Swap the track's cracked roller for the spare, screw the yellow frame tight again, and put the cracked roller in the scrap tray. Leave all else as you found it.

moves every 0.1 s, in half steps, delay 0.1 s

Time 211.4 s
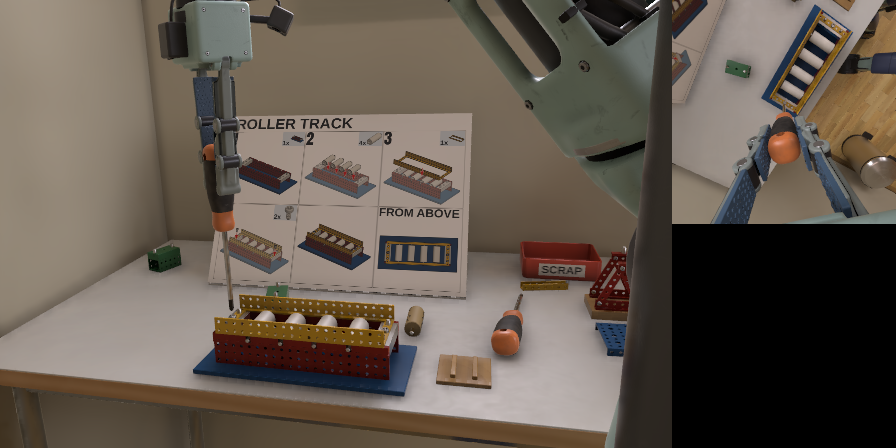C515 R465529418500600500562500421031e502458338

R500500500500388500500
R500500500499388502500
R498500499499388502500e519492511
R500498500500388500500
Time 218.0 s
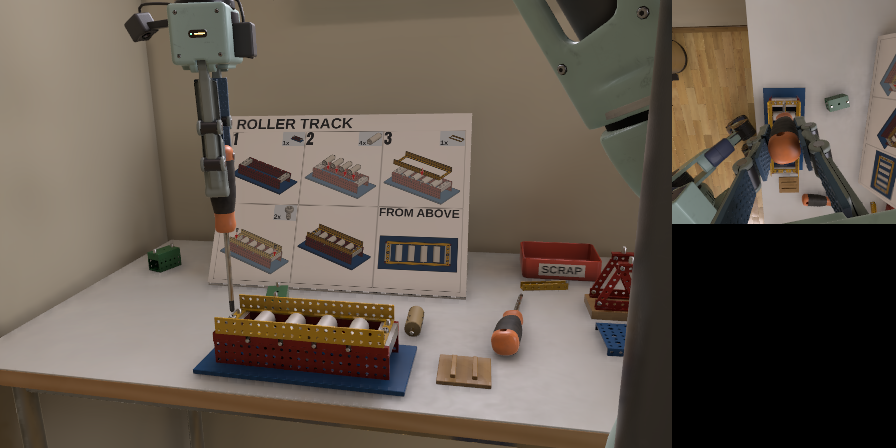C515 R464530417500600500489500599031e515452346

R501498498500386500500
R500498500500386500500
R500500500500388500500e508498507
R502500501499388502500
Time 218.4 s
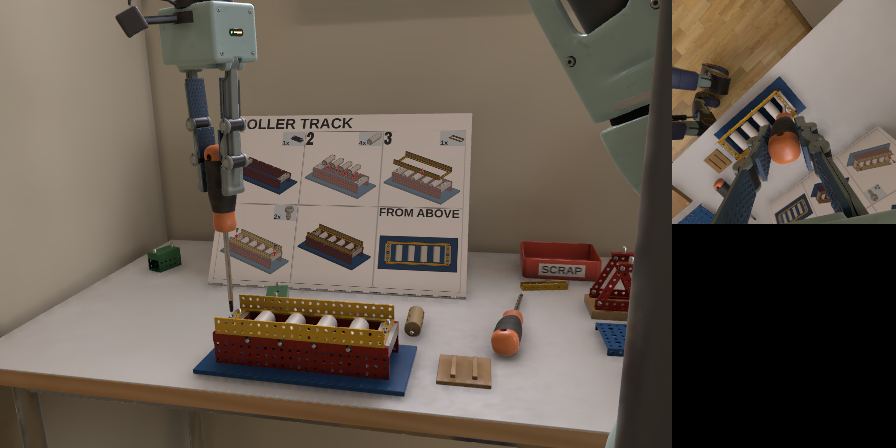C515 R464529417500600500411501546031e518452349

R500500500499396502500
R502500501502436501500
hold
R499498497500496500500
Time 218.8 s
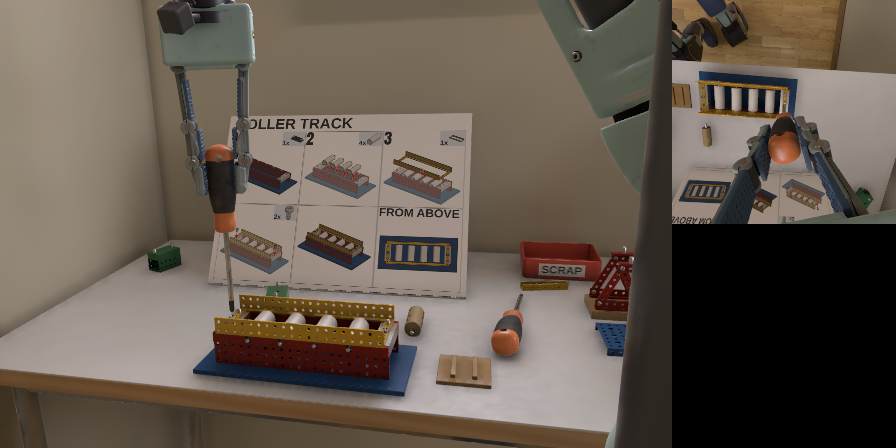C515 R465530417500600500401500487031e521451350

hold
hold
R500512500500506500500
R500522500500518500500
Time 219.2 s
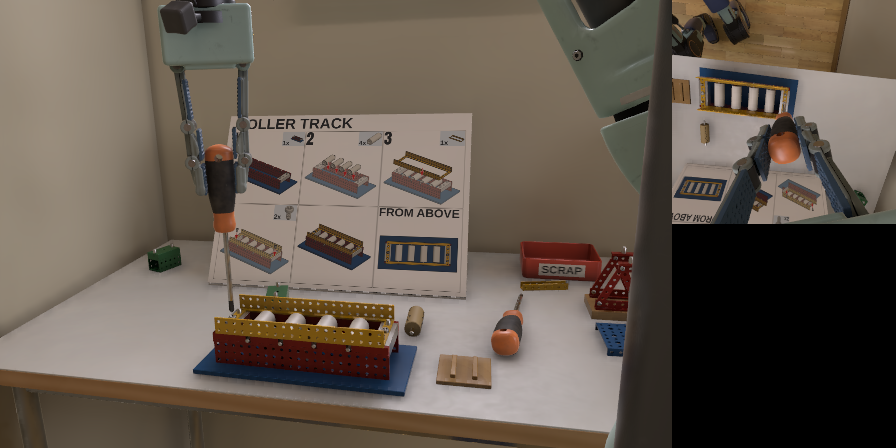C515 R465530417500600500401500487031e520451350

R500516500500550500500
R498508499500584500500
R498508499500604500500e483504489
R498508499500610500500e480506487
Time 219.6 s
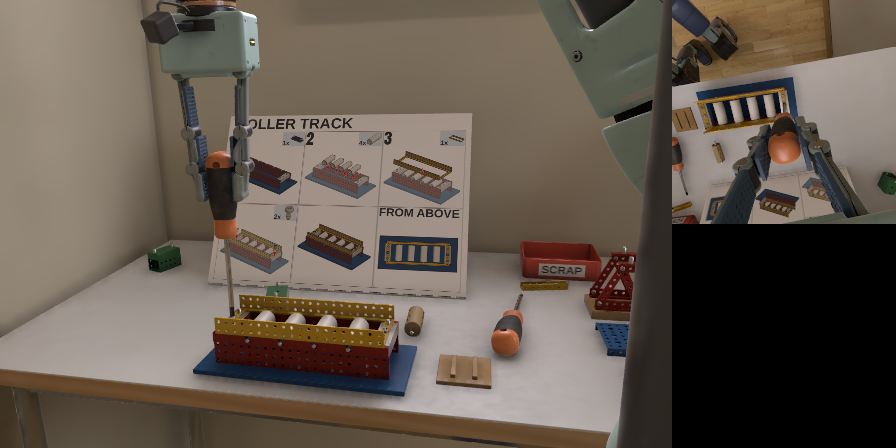C515 R465531417500600500403500524031e519451349

R497508501500612500500e482506490
R497508501498614499500e484504491
R499508502500614500500e484504491
R500508500500614500500e485504490
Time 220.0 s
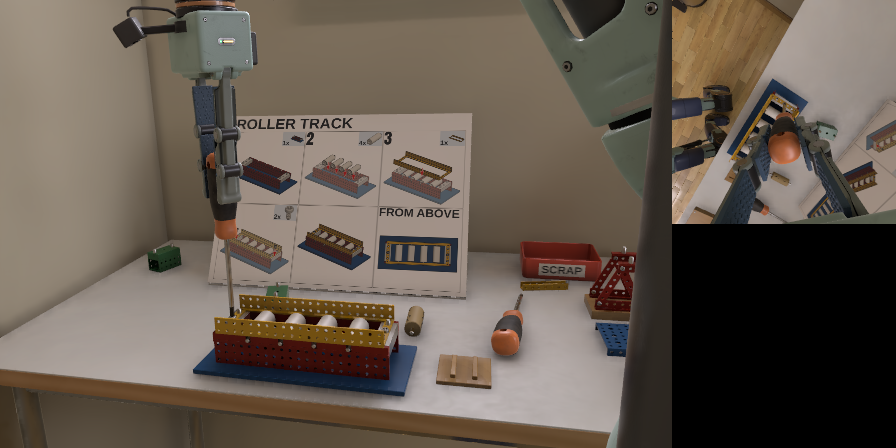C515 R464532417500600500463500593031e515452346

R499506502500614500500e483506489
R499506502500616500500
R497506501500616500500
R500506500500614500500
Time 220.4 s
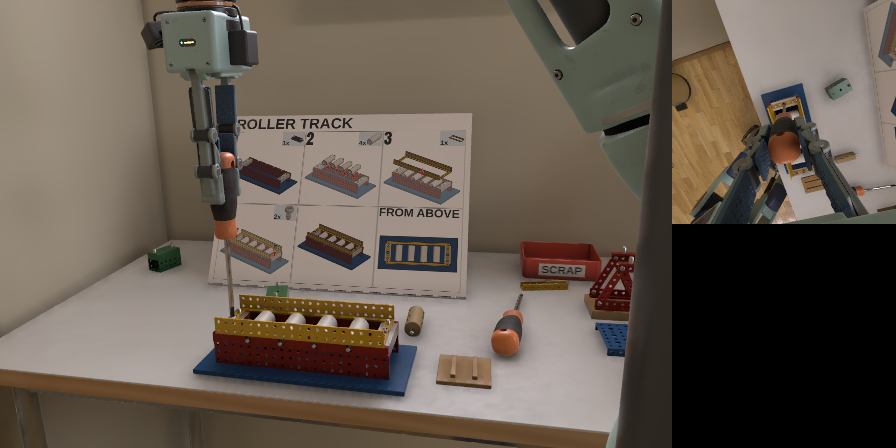C515 R464532417500600500537500593031e512453344

R500506500500614500500e478506486
R500506500500614500500
R498506499501614498500
R500506500500614500500
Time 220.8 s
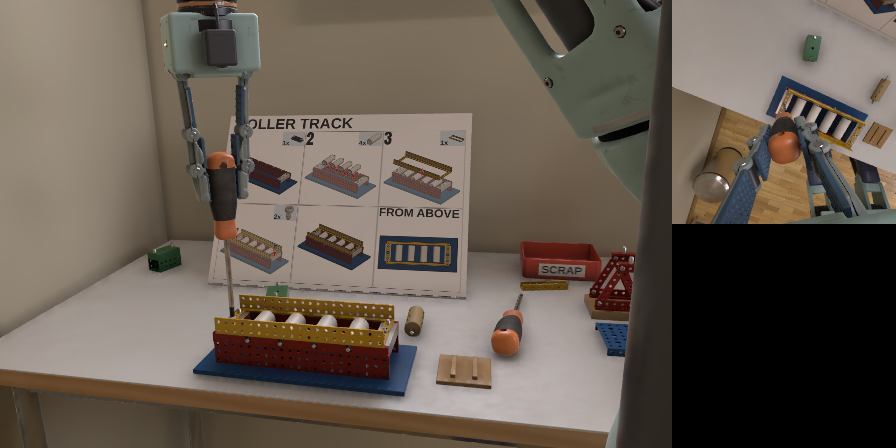C515 R464532417499600500595500532031e509455342

R500506500500616500500e474514486
R500506500500616500500
R498506499500618500500
R500506500500610500500
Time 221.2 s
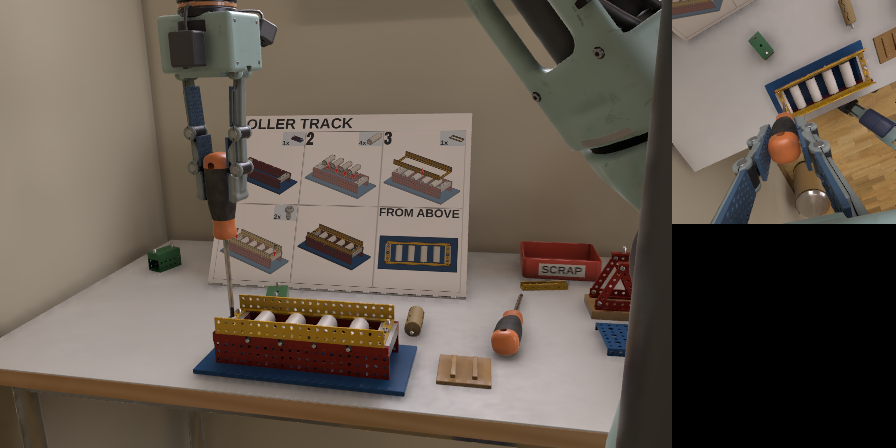C515 R465532417500600500586500449031e504457339

R500506500500584500500e475514488
R500506500500558500500
R500500500500496500500
hold
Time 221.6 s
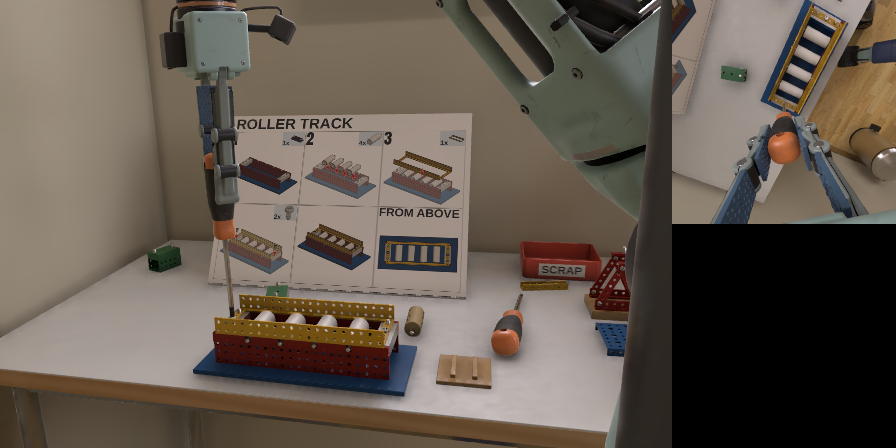C515 R465532417499600500540500408031e499459336

hold
hold
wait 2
R500496500
R500492500
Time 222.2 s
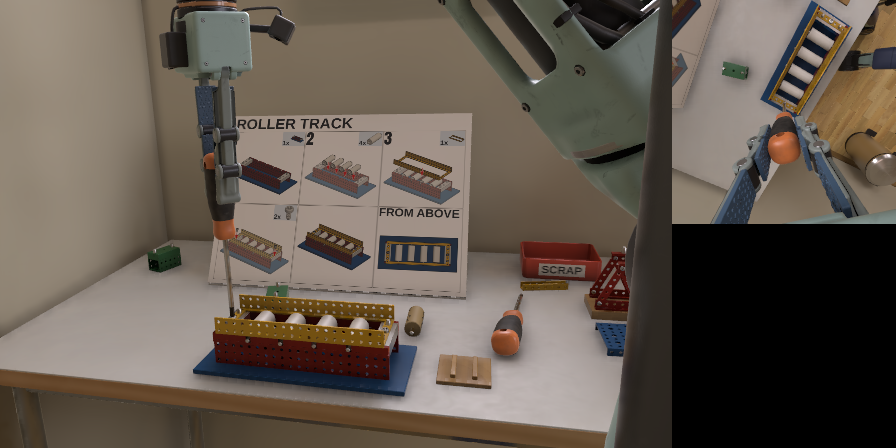C515 R465532417499600500549500413031e500459337

R500488500
R500488500
R500490500
hold
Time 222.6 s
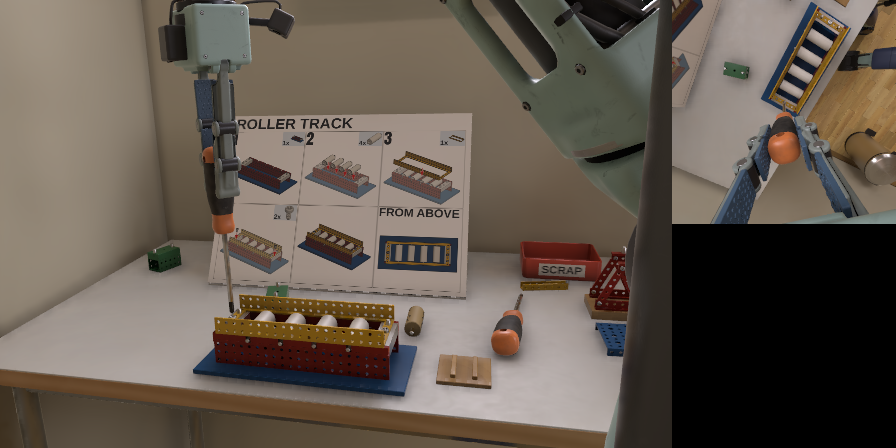C515 R465530417500600500549500413031e501459337

hold
hold
R498488495503500499500
R497472489508498498500
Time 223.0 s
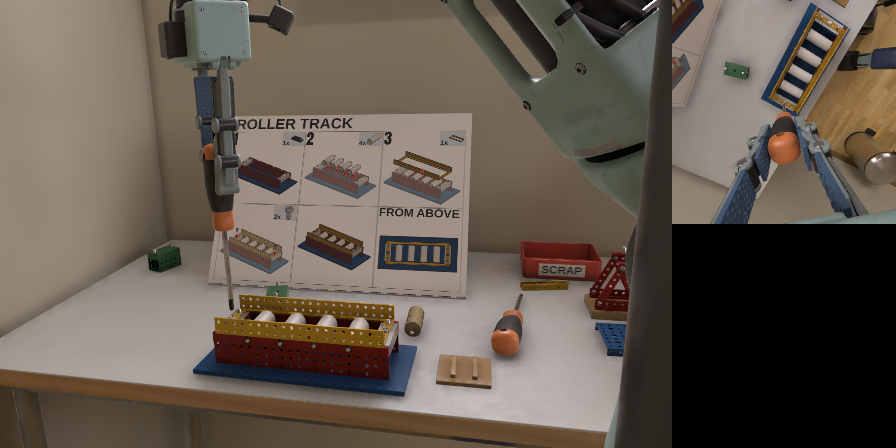C515 R465529417500600500549500413031e501458337

R495452479515496497500
R488440475521490495500
R475444486523460492500
R462460502521430487500
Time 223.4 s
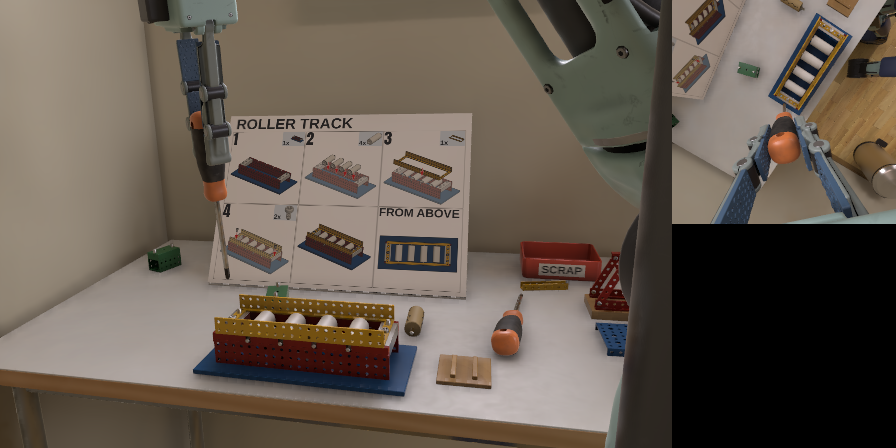C515 R462518413502599513556510418031e505454329

R458480518517416482500
R460494526512414482500
R460504531511414481500e489508512
R460506531512412479500e487510511
